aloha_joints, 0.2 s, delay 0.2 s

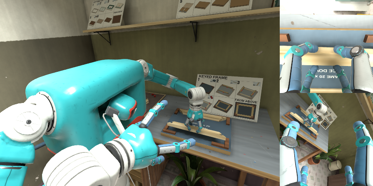R joints 25 46 -6 140 95 -58 73, 330 -109 388, 19 95 -24, 98 -17 7, 126, tips 0 -73 123, 72 0 123, 0 72 123, -72 0 123. L joints 16 62 -28 124 -119 97 -87, 328 355 90, 1 2 -100, -70 -72 -2, 49, tips 0 28 122, 31 0 122, 0 -34 123, -30 0 122. Torso joints 573. Base. Camera 448 -380 620, -49 78 -39, 86 51 -8
[0.273, 1.080, -0.489, 2.169, -2.083, 1.685, -1.513, 0.39, 0.000, 0.028, 0.122, 0.031, 0.000, 0.122, 0.000, -0.034, 0.123, -0.030, 0.000, 0.122, 0.432, 0.810, -0.111, 2.440, 1.654, -1.015, 1.274, 1.00, 0.000, -0.073, 0.123, 0.072, 0.000, 0.123, 0.000, 0.072, 0.123, -0.072, 0.000, 0.123, 0.573, 0.000, 0.000, 0.000]

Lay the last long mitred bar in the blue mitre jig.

[0.271, 1.077, -0.493, 2.160, -2.087, 1.681, -1.513, 0.27, 0.000, 0.021, 0.120, 0.010, -0.008, 0.114, 0.004, -0.008, 0.112, -0.015, -0.008, 0.117, 0.431, 0.810, -0.111, 2.440, 1.655, -1.015, 1.273, 1.00, 0.000, -0.073, 0.123, 0.072, 0.000, 0.123, 0.000, 0.072, 0.123, -0.072, 0.000, 0.123, 0.573, 0.000, 0.000, 0.000]
